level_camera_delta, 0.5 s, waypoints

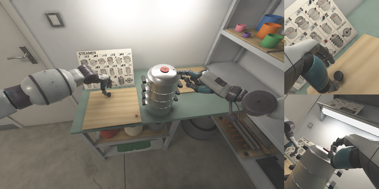R 225 381 416, -44 71 56, -44 -71 55, 0, tips 44 96 117, 40 136 150, 7 50 81. L -263 601 612, 0 100 0, -13 0 -99, 54, tips 21 -20 154, 34 -95 155, 9 -95 155. Base. Head -8 47. Camera 683, 0 73 68, 100 0 0

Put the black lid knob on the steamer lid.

R500500500t500500500i500500500m500500500 L503543497500500500499t500500500i500500500m500501500 B500500500
